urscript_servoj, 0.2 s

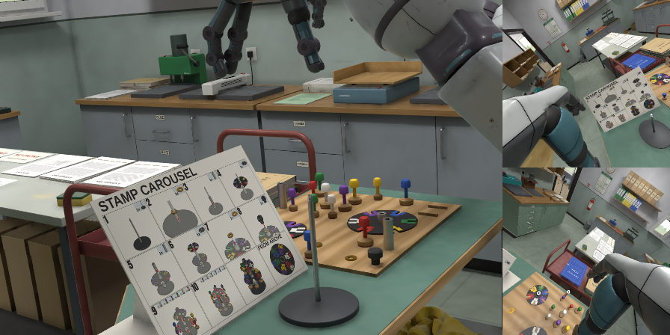R joints 101 28 -45 108 54 -115 56, 703 -72 500, -1 0 -100, 100 0 -1, 119, tips 21 -13 152, 30 130 154, 6 130 155. L joints 32 74 34 111 79 -102 11, 513 606 488, 0 0 -100, -100 0 0, 119, tips 21 13 152, 30 -130 154, 6 -130 154. Torso joints 498. Base. Camera 6 1447 590, 53 -81 -25, -85 -53 -10
servoj([1.7546, 0.4911, -0.7914, 1.8936, 0.9407, -2.0110, 0.9706]) # right
rq_move(0) # right
set_thumb([0.021, -0.013, 0.152]) # right
set_index([0.030, 0.130, 0.154]) # right
set_middle([0.006, 0.130, 0.155]) # right
servoj([0.5589, 1.2928, 0.5995, 1.9297, 1.3806, -1.7871, 0.1981]) # left
rq_move(0) # left
set_thumb([0.021, 0.013, 0.152]) # left
set_index([0.030, -0.130, 0.154]) # left
set_middle([0.006, -0.130, 0.154]) # left
set_torso([0.498])
set_base([0.000, 0.000, 0.0000])

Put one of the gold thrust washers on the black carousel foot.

servoj([1.7543, 0.4973, -0.7881, 1.8981, 0.9426, -2.0119, 0.9690]) # right
servoj([0.5610, 1.2955, 0.5995, 1.9360, 1.3841, -1.7894, 0.2049]) # left
set_base([0.011, 0.027, 0.0982])
